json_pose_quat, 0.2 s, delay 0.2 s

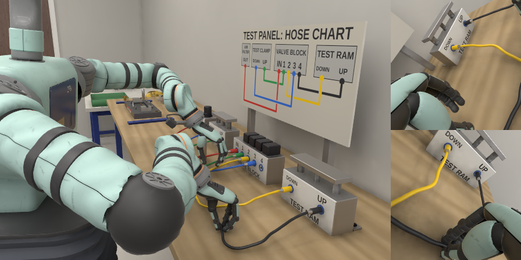R 450 -119 14, 4 0 -100, 98 -18 4, 1, tips 12 29 106, 21 42 105, 6 44 106. L 452 103 78, 0 0 -100, -95 31 0, 25, tips 13 -21 105, 20 -58 106, 6 -58 106. Base. Camera 334 -733 411, 9 96 -27, 100 -9 0
{"right": {"position": [0.450, -0.119, 0.014], "rotation": [0.014, 0.769, 0.639, 0.015], "gripper": 0.001, "thumb": [0.012, 0.029, 0.106], "index": [0.021, 0.042, 0.105], "middle": [0.006, 0.044, 0.106]}, "left": {"position": [0.452, 0.103, 0.078], "rotation": [0.001, -0.589, 0.808, 0.001], "gripper": 0.025, "thumb": [0.013, -0.021, 0.105], "index": [0.020, -0.058, 0.106], "middle": [0.006, -0.058, 0.106]}, "base": [0.000, 0.000, 0.000]}

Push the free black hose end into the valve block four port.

{"right": {"position": [0.471, -0.158, 0.012], "rotation": [0.019, 0.808, 0.588, 0.013], "gripper": 0.000, "thumb": [0.015, 0.054, 0.096], "index": [0.017, 0.032, 0.101], "middle": [0.004, 0.033, 0.100]}, "left": {"position": [0.452, 0.102, 0.078], "thumb": [0.012, -0.021, 0.104], "index": [0.021, -0.058, 0.106]}}
